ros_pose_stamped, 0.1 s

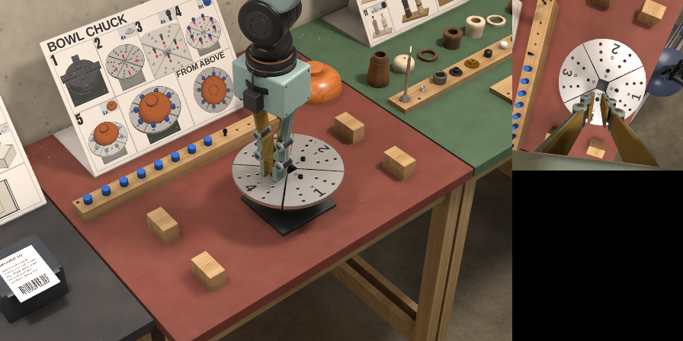R 570 382 119, 0 0 -100, -93 -36 0, 16. Camera -531 977 1192, 67 -34 -65, -47 -88 -3
pose: {position: {x: 0.5697, y: 0.3821, z: 0.1193}, orientation: {x: 0.825, y: -0.565, z: 0.001, w: 0.002}}
gripper: {position: 0.0163}

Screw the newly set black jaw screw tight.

pose: {position: {x: 0.5701, y: 0.3825, z: 0.1186}, orientation: {x: 0.914, y: -0.405, z: 0.001, w: 0.002}}
